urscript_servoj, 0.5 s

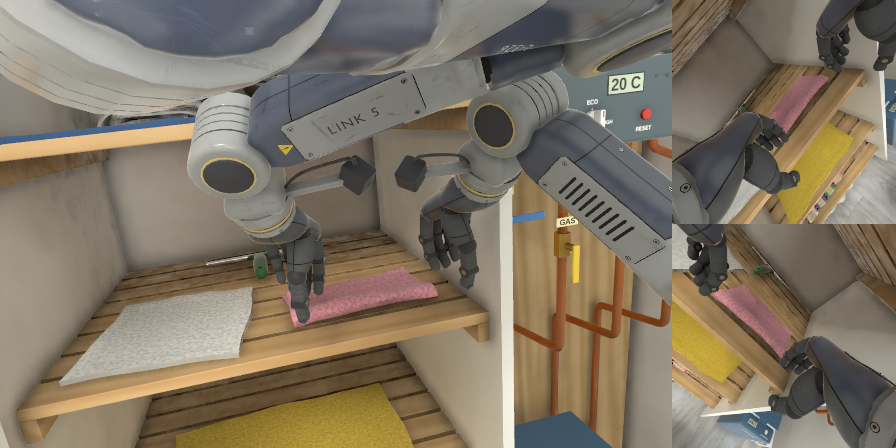R joints -30 15 -5 118 -22 -97 17, 428 -51 1037, 9 -10 -99, 99 12 8, 48, tips 15 16 124, 21 78 125, 4 79 125, -12 79 122, -28 81 109. L joints -64 89 110 125 -34 -74 -97, 426 142 1036, 8 -1 -100, -93 36 -7, 48, tips 15 -16 125, 21 -78 126, 4 -78 126, -12 -79 122, -28 -81 109. Torso joints 691. Camera -63 186 1249, 95 -17 -25, -21 -97 -11
servoj([-0.5223, 0.2638, -0.0956, 2.0595, -0.3831, -1.6872, 0.2988]) # right
rq_move(128) # right
set_thumb([0.015, 0.016, 0.124]) # right
set_index([0.021, 0.078, 0.125]) # right
set_middle([0.004, 0.079, 0.125]) # right
set_ring([-0.012, 0.079, 0.122]) # right
set_little([-0.028, 0.081, 0.109]) # right
servoj([-1.1182, 1.5464, 1.9213, 2.1842, -0.5909, -1.2894, -1.6867]) # left
rq_move(129) # left
set_thumb([0.015, -0.016, 0.125]) # left
set_index([0.021, -0.078, 0.126]) # left
set_middle([0.004, -0.078, 0.126]) # left
set_ring([-0.012, -0.079, 0.122]) # left
set_little([-0.028, -0.081, 0.109]) # left
set_torso([0.691])

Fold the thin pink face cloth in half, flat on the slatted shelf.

servoj([-0.5319, 0.2528, -0.0973, 2.0955, -0.3642, -1.7441, 0.3016]) # right
set_thumb([0.015, 0.015, 0.124]) # right
servoj([-1.1482, 1.5474, 1.9140, 2.2187, -0.6252, -1.3009, -1.6836]) # left
rq_move(128) # left
set_thumb([0.015, -0.015, 0.125]) # left
set_index([0.021, -0.079, 0.126]) # left
set_middle([0.004, -0.078, 0.125]) # left
